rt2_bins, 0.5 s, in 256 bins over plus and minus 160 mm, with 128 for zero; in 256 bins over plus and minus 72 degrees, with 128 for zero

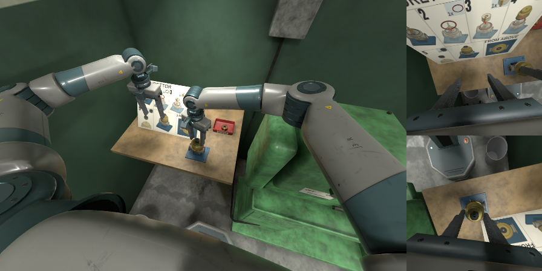R 527 188 968, 0 0 -100, 31 95 0, 56. L 549 421 1056, 0 0 -100, 2 -100 0, 80. Base. Head 18 52. Camera 128 27 1560, 58 19 -79, 31 -95 0

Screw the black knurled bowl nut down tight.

0 127 126 159 128 128 128 143 128 128 128 128 128 128 96 128 128 128 128 128
